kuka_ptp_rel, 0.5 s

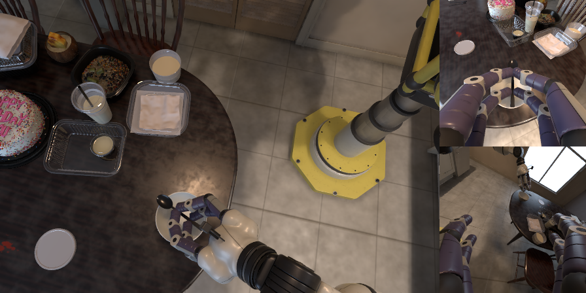R joints 68 20 -32 112 -82 84 -129, 557 54 366, -7 86 -50, 85 31 43, 202, tips 29 -117 235, 29 116 235, -29 116 235, -29 -116 235. L joints 95 112 -86 116 -82 50 -98, 578 799 149, 73 -13 -67, -18 -98 0, 0, tips 29 10 233, 29 -9 233, -29 -14 234, -29 14 234. Torso joints 453. Camera 498 847 946, 10 -32 -94, -91 -42 5

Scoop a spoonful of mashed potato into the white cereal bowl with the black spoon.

R: PTP_REL {A1 -0.12, A2 0.04, A3 -0.02, A4 0.13, A5 -0.05, A6 -0.05, A7 -0.01}
L: PTP_REL {A1 -1.39, A2 -11.31, A3 6.86, A4 3.15, A5 -8.24, A6 9.75, A7 17.76}
SET_torso({t1 1.3})
